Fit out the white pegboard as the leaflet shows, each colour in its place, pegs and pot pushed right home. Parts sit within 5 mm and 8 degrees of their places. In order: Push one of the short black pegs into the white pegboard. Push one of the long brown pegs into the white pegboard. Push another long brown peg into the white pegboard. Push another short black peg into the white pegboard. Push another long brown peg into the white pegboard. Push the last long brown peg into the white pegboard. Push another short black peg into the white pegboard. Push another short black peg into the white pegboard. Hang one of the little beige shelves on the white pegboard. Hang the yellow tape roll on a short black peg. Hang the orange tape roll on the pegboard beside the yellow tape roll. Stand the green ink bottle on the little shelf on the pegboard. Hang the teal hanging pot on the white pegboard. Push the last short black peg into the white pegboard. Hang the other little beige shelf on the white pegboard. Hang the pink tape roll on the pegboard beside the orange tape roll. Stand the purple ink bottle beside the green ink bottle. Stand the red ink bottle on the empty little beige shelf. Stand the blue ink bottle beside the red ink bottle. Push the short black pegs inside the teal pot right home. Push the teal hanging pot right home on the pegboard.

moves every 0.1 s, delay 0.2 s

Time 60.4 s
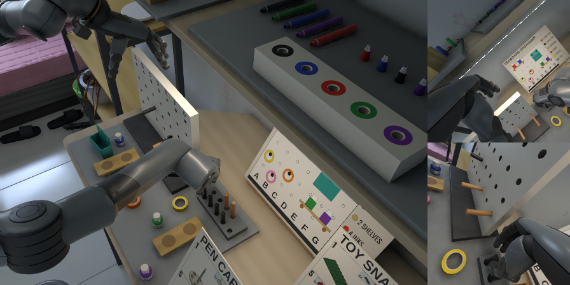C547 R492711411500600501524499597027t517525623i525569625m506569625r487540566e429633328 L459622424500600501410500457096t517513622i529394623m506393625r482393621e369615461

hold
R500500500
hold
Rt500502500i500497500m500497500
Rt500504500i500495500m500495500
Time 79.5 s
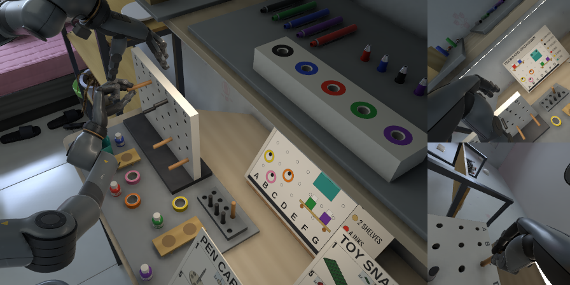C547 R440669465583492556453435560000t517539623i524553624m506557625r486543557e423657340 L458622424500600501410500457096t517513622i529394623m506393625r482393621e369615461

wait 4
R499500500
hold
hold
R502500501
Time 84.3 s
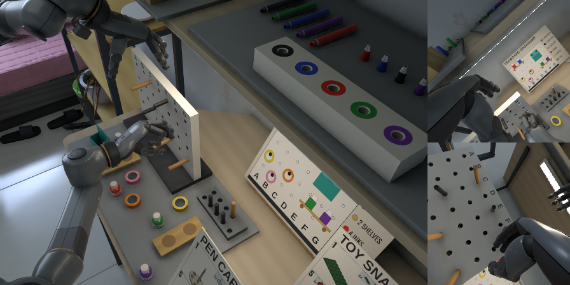C547 R469680423576561521538432562027t517525624i525568625m506569624r487540566e423658307 L458622424500600501410500457096t517513622i529394623m506393625r482393621e369615461

R532509474500508516500
R532511477500508516500
R532512478499509516500
R531510481499508516500e504488503
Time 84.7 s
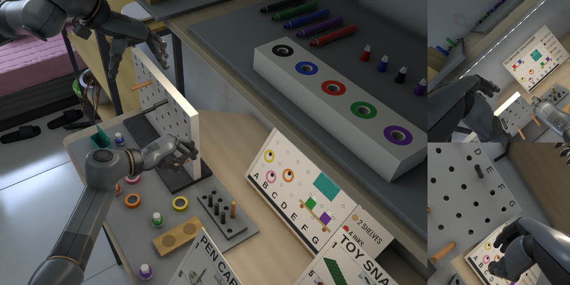C547 R485686409559580512564446555027t517525624i525568625m506569624r487540566e422653301 L458622424500600501410500457096t517513622i529394623m506393625r482393621e369615461

R531509484500508516500e505487506
R531509486500509516500
R529510487499509516500
R526510488499508515500
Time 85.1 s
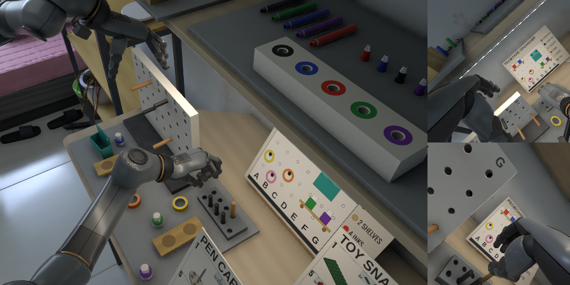C547 R496691402541591506579461547027t517525624i525568625m506569624r487540566e424649302 L458622424500600501410500457096t517513622i529394623m506393625r482393621e369615461

R524511490500508516500
R522512492500508516500
R519512494500508514500
R515512496500507512500
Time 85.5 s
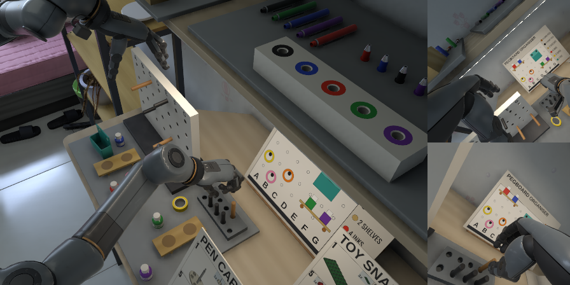C547 R508697396515599501593486535027t517525624i525568625m506569624r487540566e427646312 L458622424500600501410500457096t517513622i529394623m506393625r482393621e369615461

R510514497500505508500
R505516498500502504500
R502518498
R500517499
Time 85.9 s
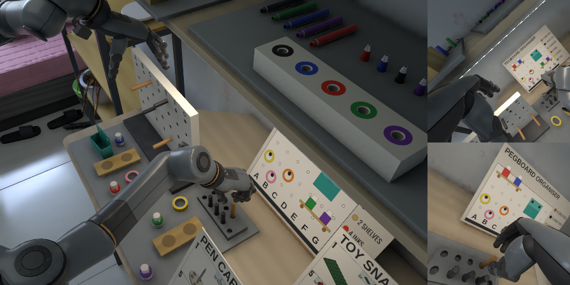C547 R513704395501600501596498528027t517525624i525568625m506569624r487540566e427648320 L459622425500600501410500457096t517513622i529394623m506393625r482393621e369615461

R500510500
hold
hold
hold
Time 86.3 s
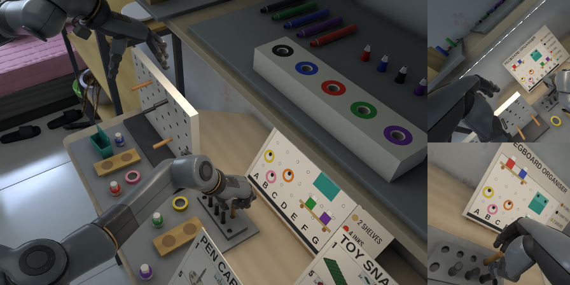C547 R513708395501600501596498528027t517525624i525568625m506569624r487540566e427650321 L459622424500600501410500457096t517513622i529394623m506393625r482393621e369615461

Rt500505500i500495500m500495500
hold
Rt500505500m500495500
Rt500505500i500495500m500495500
Rt500504500i500495500m500495500
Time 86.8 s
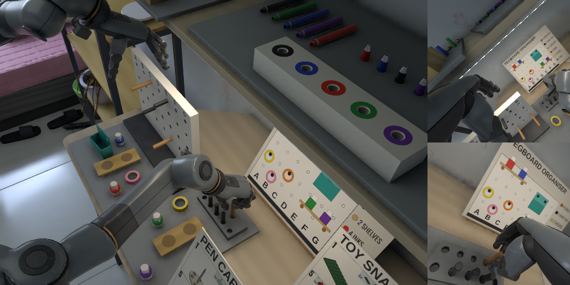C547 R513708395502600501596498528019t517529624i525564625m506565624r487540566e427650321 L458622424500600501410500457096t517513622i529394623m506393625r482393621e369615461

Rt500504500i500495500m500495500
Rt500505500i500495500m500495500
Rt500505500i500495500m500495500
Rt500505500i500495500m500495500
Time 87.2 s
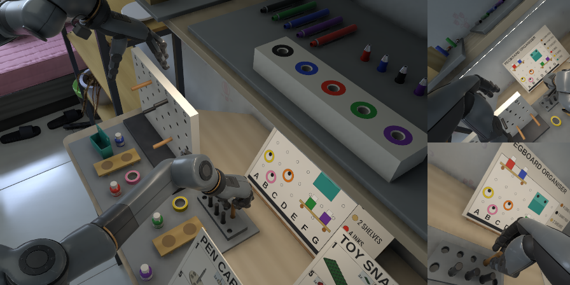C547 R513708395502600501596498528009t517534624i525559625m506559625r487540566e427650321 L458622424500600501410500457096t517513622i529394623m506393625r482393621e369615461

Rt500499500i499494500m500500499
R500495500t500507498i500498499m500497498
R499485501t501513496i500496498m500495497r500500497e502489497
R496474502499499498500t501514496m500494498
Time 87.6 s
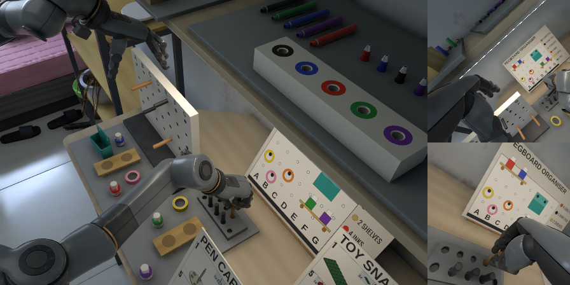C547 R513708395502600501596498528005t517534624i524554625m506557625r487540566e427650320 L458622424500600501410500457096t517513622i529394623m506393625r482393621e369615461

R491467503498497495500r500500497
R485467505498494492500i500495498m500492497r500500497
R481472507497491489500r500500497
R477478509497489487500t501513495i500494498m500491496r500500497
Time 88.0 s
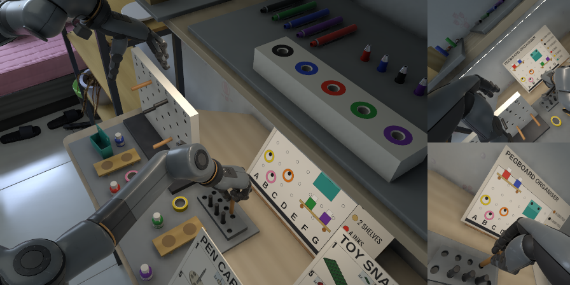C547 R511698396505600500595495530002t517538624i524555625m506557625r487540564e428645317 L459622424500600501410500457096t517513622i529394623m506393625r482393621e369615461

R474483510497489486500t501515495m500491496r500500497
R472487512496489486500t502516494m500490495
R470490514496489486500r500501498
R469492516497489486500r500501498
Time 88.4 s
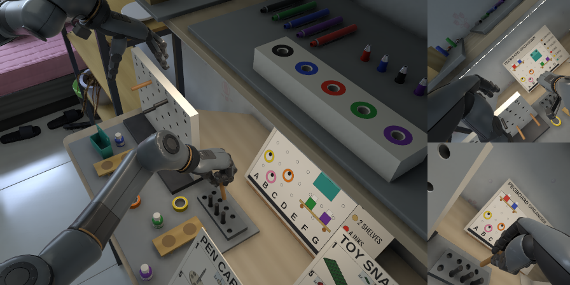C547 R501687400528596497585477547001t517538624i524554624m506557625r487540559e426642307 L459622424500600501410500457096t517513622i529394623m506393625r482393621e369615461

R467492519497489486500e499500496
R466493521496489486500
R464494523496489486500t500512496m500491496r500501499
R463496525496489486500t500511496i500496498m500492496
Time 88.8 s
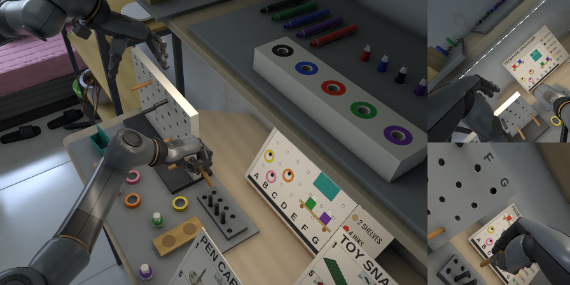C547 R487682408548588498570463561001t517538623i524554624m506557625r487541557e426643305 L458622424500600501410500457096t517513622i529394623m506393625r482393621e369615461

R463496528497489486500t500512496i500495498m500491496r500502499
R463497530497489486500t500511496i500496498m500492496e502508516
R465497529497490486500t501513495m500491496e503504520
R464497530496489486500t500510497i500497499m500492497
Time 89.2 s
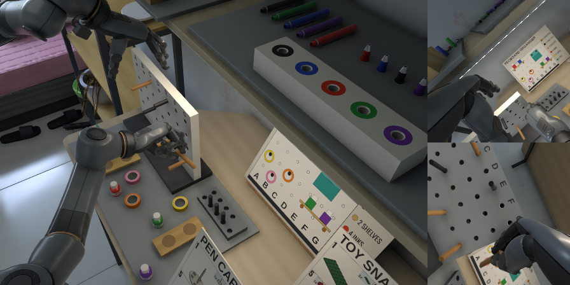C547 R474680418564577503552454572001t517538624i524554624m506557625r486542556e426646308 L458622424500600501410500457096t517513622i529394623m506393625r482393621e369615461

R464498531496489486500
R464497533497489486500m500492496
R465497533497489486500e500503528
R466497534496489486500e500499529
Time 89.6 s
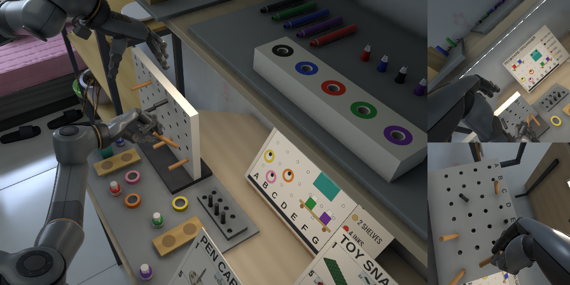C547 R457678434579560511526450583001t517538624i524554624m506557625r486543556e427650321 L458622424500600501410500457096t517513622i529394623m506393625r482393621e369615461

R467497533496489486500e499499528
R468497533497489486500t500511496e497501529
R471497533497489486500e496499529
R472497533497489486500e495498529
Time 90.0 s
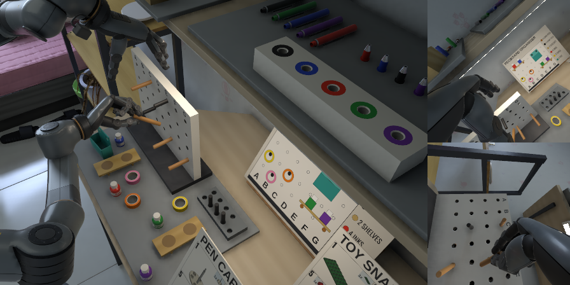C547 R442676449588542522501452588001t517537624i524554624m506557625r486543556e426650334 L458622424500600501410500457096t517513622i529394623m506393625r482393621e369615461

R474495532497489486500e495495526
R477494531496489486500e495493524
R479495529496489486500t500512496i500496499m500491496e495492521
R482496527497488486500t501514495i500496498m500490495e495492519
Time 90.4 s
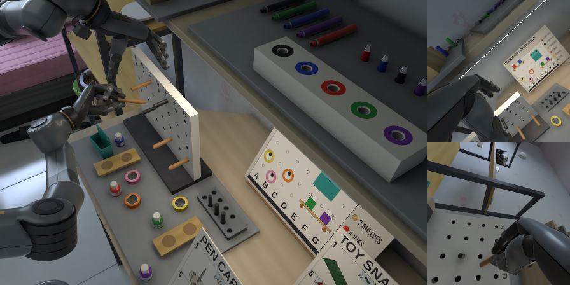C547 R432674462591526533480457588001t517538623i524554624m506557625r486543556e425649343 L458622424500600501410500457096t517513622i529394623m506393625r482393621e369615461

R485496524497488486500t501515495i500495498e496489516
R489495522496489487500
R492495519496490488500
R495496516498492490500m500489495
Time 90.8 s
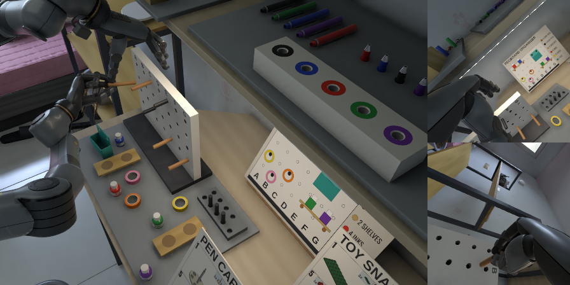C547 R423672475588509547457469585001t517538623i524553624m506557625r486543556e423645352 L458622424500600501410500457096t517513622i529394623m506393625r482393621e369615461

R498497512499494493500
R500498507499496496500t500510497i500497499m500492496
R501499503
Rm500491496
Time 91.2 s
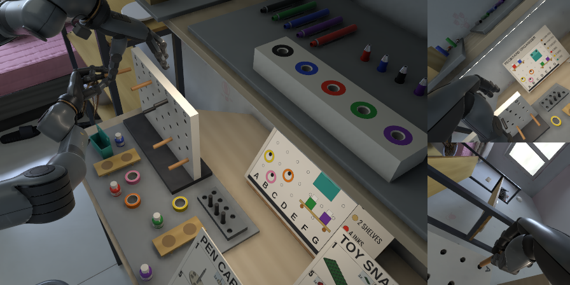C547 R421670483582497558443481580001t517538623i524553624m506557625r486543556e421642356 L458622424500600501410500457096t517513622i529394623m506393625r482393621e369615461

hold
hold
R504500501500500499500
R508500503501501498500
R509500503
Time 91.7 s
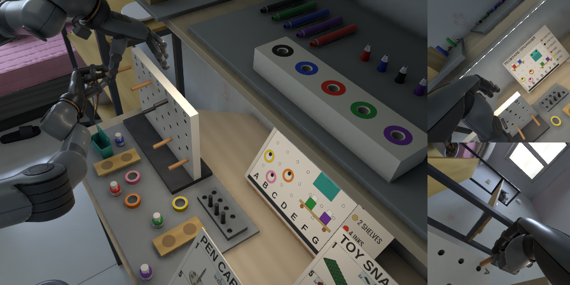C547 R421670483581497559442482579001t517538624i524554624m506557625r486543556e421642356 L458622424500600501410500457096t517513622i529394623m506393625r482393621e369615461

R508500503501500499500
R506500503
R505500503
R505500503
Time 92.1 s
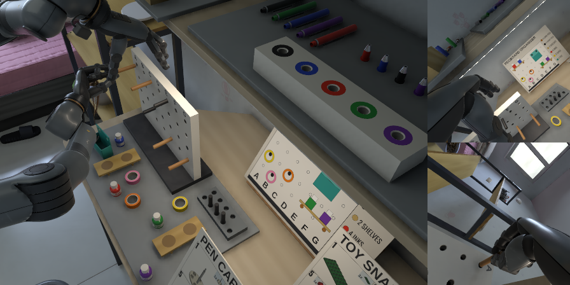C547 R425670485581494558442482580001t517538624i524554624m506557625r486543556e421642357 L459622424500600501410500457096t517513622i529394623m506393625r482393621e369615461

R505500504
R503500503e499497503
hold
hold
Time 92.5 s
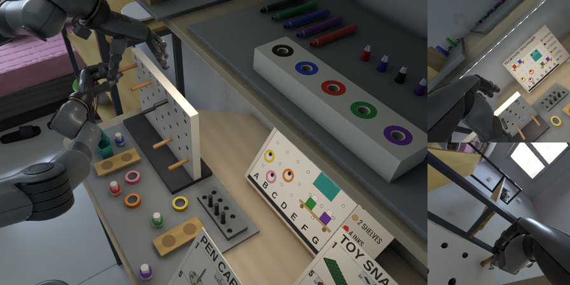C547 R427670486581494558442482579001t517538624i524554624m506557625r486543556e420642358 L458622424500600501410500457096t517513622i529394623m506393625r482393621e369615461

hold
R502499501
R505500503
R506500503
